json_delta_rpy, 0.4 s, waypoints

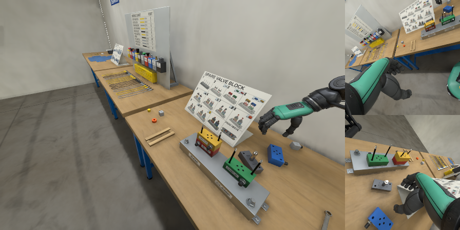R 454 -465 166, -1 -1 -100, 35 94 -1, 61, tips 15 9 125, 21 85 125, 4 85 125, -13 86 122, -27 87 109. L 266 332 361, -1 0 -100, -86 51 1, 61, tips 15 -8 124, 21 -85 126, 4 -85 125, -13 -85 122, -27 -87 109. Base. Camera 151 -10 503, 80 -10 -59, -11 -99 2

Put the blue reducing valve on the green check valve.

{"right": {"position": {"x": 3.9, "y": 6.6, "z": -3.3}, "rotation": {"roll": 0.0, "pitch": 0.0, "yaw": 0.5}, "thumb": {"thumb_x": 0.1, "thumb_y": 0.1, "thumb_z": 0.0}, "index": {"index_x": 0.0, "index_y": 0.2, "index_z": 0.0}, "middle": {"middle_x": 0.0, "middle_y": 0.2, "middle_z": 0.0}, "ring": {"ring_x": 0.0, "ring_y": 0.2, "ring_z": 0.0}, "little": {"little_x": 0.1, "little_y": 0.0, "little_z": 0.0}}, "left": {"position": {"x": -0.5, "y": -0.2, "z": -0.7}, "rotation": {"roll": 0.0, "pitch": 0.1, "yaw": 0.0}, "thumb": {"thumb_x": 0.0, "thumb_y": -0.1, "thumb_z": 0.0}, "index": {"index_x": 0.0, "index_y": -0.1, "index_z": 0.0}, "middle": {"middle_x": 0.0, "middle_y": -0.6, "middle_z": 0.0}, "ring": {"ring_x": 0.0, "ring_y": -0.1, "ring_z": 0.0}, "little": {"little_x": 0.0, "little_y": 0.7, "little_z": -0.1}}, "base": {"forward": 0.2, "left": -0.1, "turn_left": 0.0}}
